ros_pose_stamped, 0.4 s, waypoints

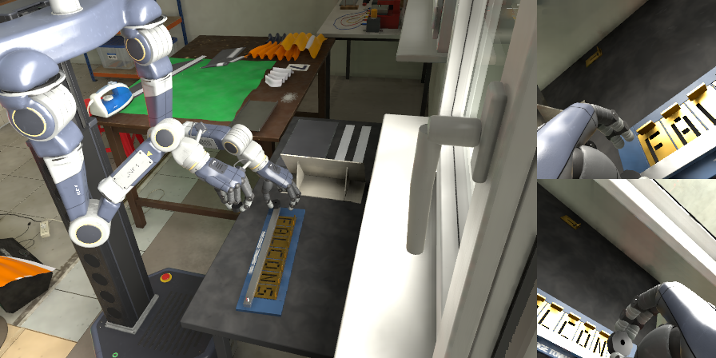R 421 -74 924, 12 1 -99, 99 3 12, 21, tips 15 27 124, 24 63 125, 6 62 125, -10 43 56, -22 42 51. L 461 134 771, 0 1 -100, -99 -10 0, 45, tips 22 -20 124, 24 -80 125, 6 -80 126, -10 -40 66, -21 -40 59. Base. Camera 795 -832 1579, -29 77 -57, 95 30 -7
right_pose: {position: {x: 0.4210, y: -0.0735, z: 0.9236}, orientation: {x: 0.695, y: 0.716, z: 0.044, w: 0.042}}
right_gripper: {position: 0.0209}
right_thumb: {thumb_x: 0.0149, thumb_y: 0.0269, thumb_z: 0.1242}
right_index: {index_x: 0.0237, index_y: 0.0630, index_z: 0.1251}
right_middle: {middle_x: 0.0064, middle_y: 0.0625, middle_z: 0.1250}
right_ring: {ring_x: -0.0099, ring_y: 0.0431, ring_z: 0.0562}
right_little: {little_x: -0.0217, little_y: 0.0416, little_z: 0.0512}
left_pose: {position: {x: 0.4606, y: 0.1337, z: 0.7708}, orientation: {x: -0.742, y: 0.670, z: 0.005, w: 0.002}}
left_gripper: {position: 0.0453}
left_thumb: {thumb_x: 0.0217, thumb_y: -0.0198, thumb_z: 0.1239}
left_index: {index_x: 0.0240, index_y: -0.0802, index_z: 0.1253}
left_middle: {middle_x: 0.0065, middle_y: -0.0801, middle_z: 0.1257}
left_ring: {ring_x: -0.0099, ring_y: -0.0405, ring_z: 0.0660}
left_little: {little_x: -0.0212, little_y: -0.0396, little_z: 0.0591}
base: {forward: 0.0000, left: 0.0000, turn_left: 0.000}

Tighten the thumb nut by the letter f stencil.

right_pose: {position: {x: 0.4214, y: -0.0728, z: 0.9238}, orientation: {x: 0.695, y: 0.717, z: 0.043, w: 0.041}}
right_gripper: {position: 0.0060}
right_thumb: {thumb_x: 0.0161, thumb_y: 0.0379, thumb_z: 0.1218}
right_index: {index_x: 0.0227, index_y: 0.0570, index_z: 0.1234}
right_middle: {middle_x: 0.0062, middle_y: 0.0585, middle_z: 0.1233}
right_ring: {ring_x: -0.0100, ring_y: 0.0430, ring_z: 0.0559}
right_little: {little_x: -0.0212, little_y: 0.0411, little_z: 0.0516}
left_pose: {position: {x: 0.4587, y: 0.1561, z: 0.7688}, orientation: {x: -0.744, y: 0.668, z: 0.003, w: 0.002}}
left_gripper: {position: 0.0519}
left_thumb: {thumb_x: 0.0150, thumb_y: -0.0132, thumb_z: 0.1244}
left_index: {index_x: 0.0240, index_y: -0.0803, index_z: 0.1253}
left_middle: {middle_x: 0.0060, middle_y: -0.0803, middle_z: 0.1254}
left_ring: {ring_x: -0.0100, ring_y: -0.0402, ring_z: 0.0655}
left_little: {little_x: -0.0217, little_y: -0.0395, little_z: 0.0584}
base: {forward: 0.0001, left: -0.0001, turn_left: 0.001}
